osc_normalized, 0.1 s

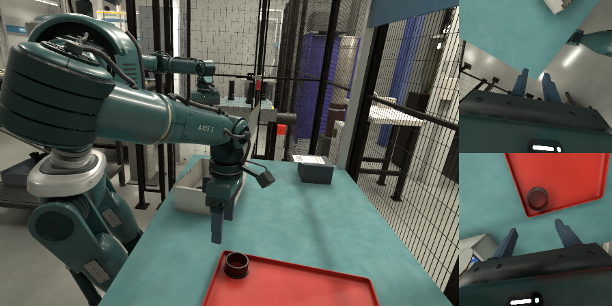R 315 -357 98, -1 1 -100, -52 -85 0, 77. L 387 235 182, 1 0 -100, -100 1 -1, 30. Base. Camera 175 -839 442, 27 90 -34, 96 -27 5

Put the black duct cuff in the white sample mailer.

[0.036, -0.063, -0.017, 0.000, 0.000, 0.000, -0.39, 0.000, 0.000, 0.000, 0.000, 0.000, 0.000, 0.46, 0.000, 0.000, 0.000]
